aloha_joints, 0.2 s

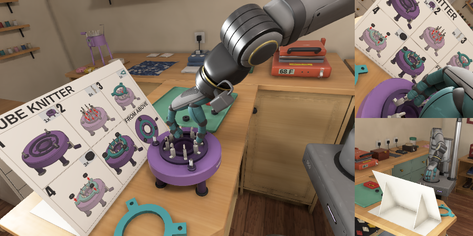R joints -30 3 -6 103 -32 50 59, 491 121 178, 0 1 -100, 94 -34 0, 37, tips 13 15 104, 18 64 105, 4 64 105. Torso joints 539. Base. Camera 419 448 425, 23 -82 -52, -97 -20 -11
[-0.520, 0.060, -0.112, 1.790, -0.555, 0.871, 1.034, 0.46, 0.013, 0.015, 0.104, 0.018, 0.064, 0.105, 0.004, 0.064, 0.105, 0.539, 0.000, 0.000, 0.000]

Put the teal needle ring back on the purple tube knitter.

[-0.586, 0.164, -0.084, 1.668, -0.639, 1.051, 1.321, 0.43, 0.013, 0.014, 0.104, 0.018, 0.065, 0.105, 0.004, 0.064, 0.106, 0.539, 0.000, 0.000, 0.000]
